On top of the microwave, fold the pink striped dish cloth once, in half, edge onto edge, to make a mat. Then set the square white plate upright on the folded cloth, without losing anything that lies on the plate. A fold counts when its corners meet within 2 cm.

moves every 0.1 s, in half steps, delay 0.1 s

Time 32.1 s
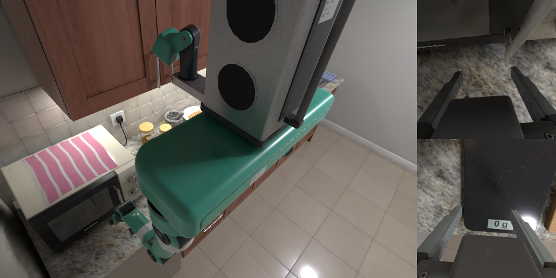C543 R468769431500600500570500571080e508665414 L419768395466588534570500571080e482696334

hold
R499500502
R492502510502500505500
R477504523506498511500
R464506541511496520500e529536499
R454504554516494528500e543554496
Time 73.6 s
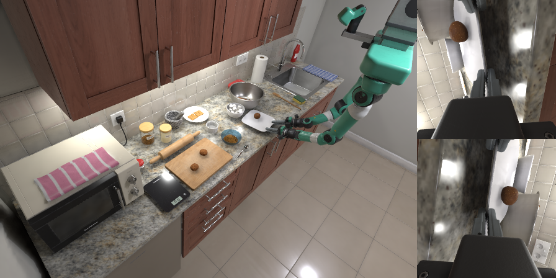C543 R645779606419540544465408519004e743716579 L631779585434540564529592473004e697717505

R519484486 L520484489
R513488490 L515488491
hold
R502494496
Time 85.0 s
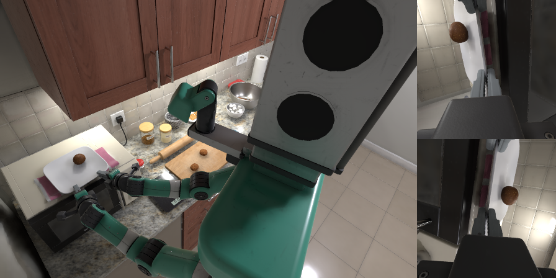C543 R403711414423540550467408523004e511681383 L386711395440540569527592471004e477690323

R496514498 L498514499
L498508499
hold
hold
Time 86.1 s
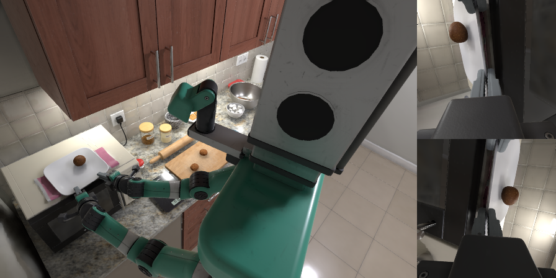C543 R402713414423540550467408522004e510680383 L386713395439539569527592471005e477691323

hold
hold
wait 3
R502504501
hold
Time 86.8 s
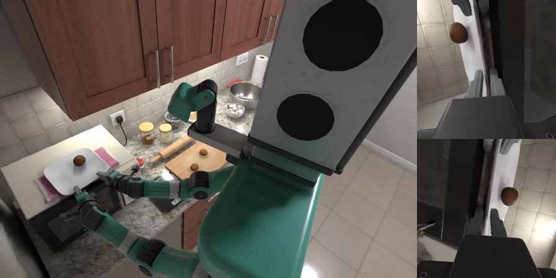C543 R402713414423539550467408521012e510680383 L386713395439539569526592471011e477691323

hold
hold
R504502500 L502498494
R510498496 L506494490
R522492489500500500500 L517488481
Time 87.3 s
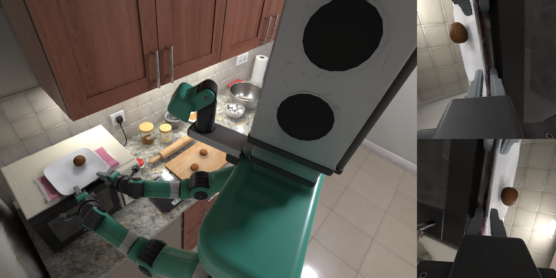C543 R402713414422539550467408521012e511680383 L386713395439539569526592471011e477691323

R534486480501500503500 L527482472501500503500
R551478467505500509500 L539478458508500508500
R566476456511500515500 L550476443514500512500
R580474447514500523500 L562474428521500517500
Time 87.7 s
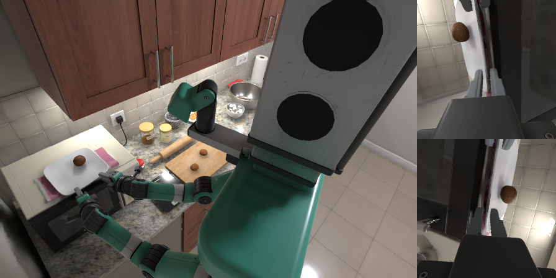C543 R406712412422538550468408520013e515688382 L389711391439538569525592471012e481696320

R588472443518502529500 L569472422526502521500
R579474450517502527500 L563476431524502521500
R563480463513502521500 L548482446519500517500
R537486479509500515500 L529488467512500512500
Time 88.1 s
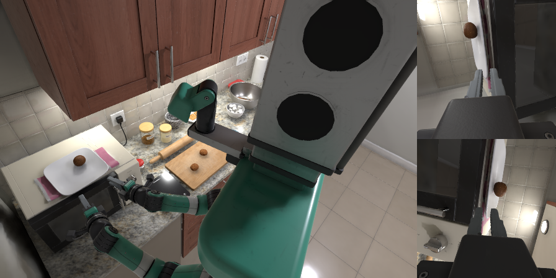C543 R420707403418523553481403512013e531703377 L400707379436523573515597483012e495709310

hold
R507498494
hold
L500498500500500500500
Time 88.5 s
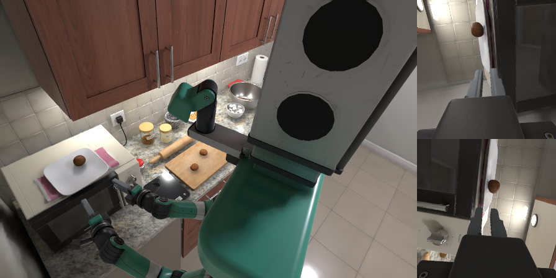C543 R423706401417517553485402509013e534705376 L403706376435517574511598487012e497710308

hold
hold
hold
hold
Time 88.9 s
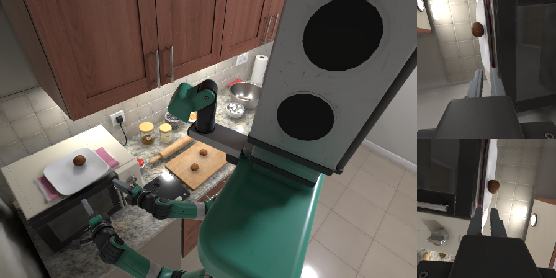C543 R423706401417517553486401509013e534705376 L403706376435517574511598487012e497710308

hold
L500502500
L500504500
hold
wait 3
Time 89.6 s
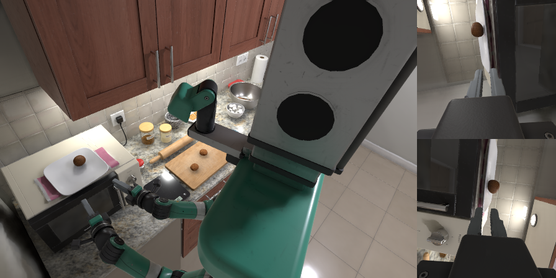C543 R423706401417517553486401509013e534705376 L403706376435517574511598487012e497710308

hold
hold
hold
hold
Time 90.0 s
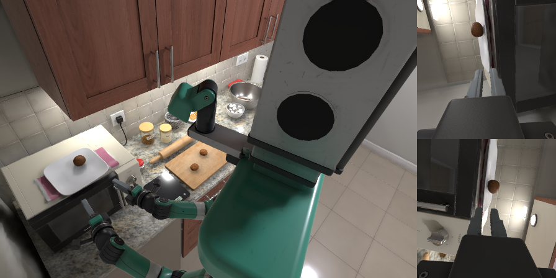C543 R423706401417517553486401509013e534705376 L403706376435517574511598487012e497710308

hold
hold
hold
hold
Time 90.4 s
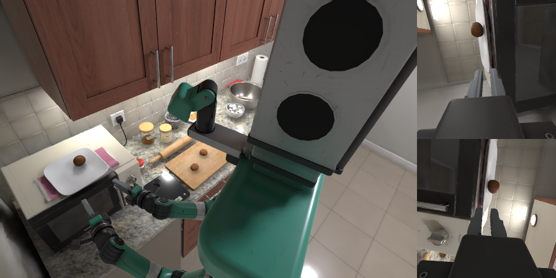C543 R423706401417517553486401509013e534705376 L403706376435517574511598487012e497710308

done
